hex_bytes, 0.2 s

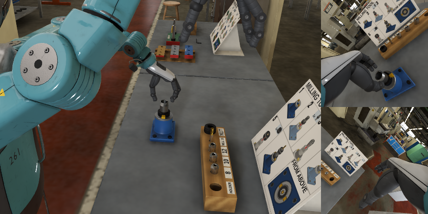R 104 161 559, 0 100 0, 100 0 2, 96, tips 15 -12 123, 21 106 124, 4 106 125. L 29 542 1074, 1 100 0, -100 1 -2, 47, tips 15 -16 124, 21 -78 125, 4 -77 125. Base. Camera 691, 1 48 88, 100 -3 0

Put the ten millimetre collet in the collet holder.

8008008008008008000008008008008008008008008008007F67FD766800800800825800800800800800800800800800800800800
